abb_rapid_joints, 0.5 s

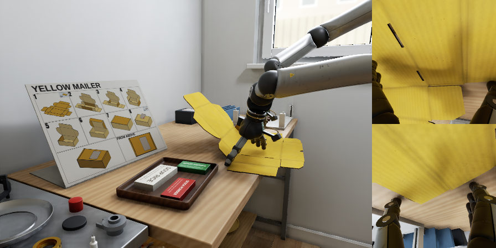R joints 64 29 -100 70 -52 -35 75, 623 -248 859, 33 -21 -92, 63 78 5, 126, tips 0 -76 145, 23 75 146, 0 74 147, -23 74 147. L joints 32 13 -27 59 -55 -51 -39, 627 127 848, 23 -21 -95, 41 91 -10, 126, tips 0 103 124, 23 -102 129, 0 -101 130, -23 -103 128. Torso joints 916. Base. Camera 549 1008 1138, 30 -93 -20, -95 -31 -1
T_ROB_R: MoveAbsJ [64.3,29.4,-99.5,70.4,-52.5,-35.3,75.2], vmax, fine, tool0;
T_ROB_R: g_MoveTo 126.1;
T_ROB_R: Set_thumb [0.0,-75.8,144.8];
T_ROB_R: Set_index [23.0,74.7,146.4];
T_ROB_R: Set_middle [0.0,73.7,146.7];
T_ROB_R: Set_ring [-23.0,74.2,146.7];
T_ROB_L: MoveAbsJ [32.0,13.5,-26.9,59.3,-54.8,-51.0,-39.3], vmax, fine, tool0;
T_ROB_L: g_MoveTo 126.1;
T_ROB_L: Set_thumb [0.0,103.2,124.5];
T_ROB_L: Set_index [23.0,-101.5,129.1];
T_ROB_L: Set_middle [0.0,-100.8,129.6];
T_ROB_L: Set_ring [-23.0,-102.5,128.4];
Set_torso [915.7];
Set_base [0.0,0.0,0.0];

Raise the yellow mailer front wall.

T_ROB_R: MoveAbsJ [63.0,29.0,-98.6,73.8,-54.7,-38.8,79.7], vmax, fine, tool0;
T_ROB_R: Set_thumb [0.0,-75.9,144.7];
T_ROB_R: Set_index [23.0,72.8,147.1];
T_ROB_R: Set_middle [0.0,73.6,146.8];
T_ROB_R: Set_ring [-23.0,73.8,146.4];
T_ROB_L: MoveAbsJ [31.9,13.9,-26.7,59.2,-55.3,-50.0,-40.1], vmax, fine, tool0;
T_ROB_L: Set_thumb [0.0,102.7,125.1];
T_ROB_L: Set_index [23.0,-103.4,128.3];
T_ROB_L: Set_middle [0.0,-102.3,128.2];
T_ROB_L: Set_ring [-23.0,-102.4,127.9];
Set_base [0.0,0.1,0.0];
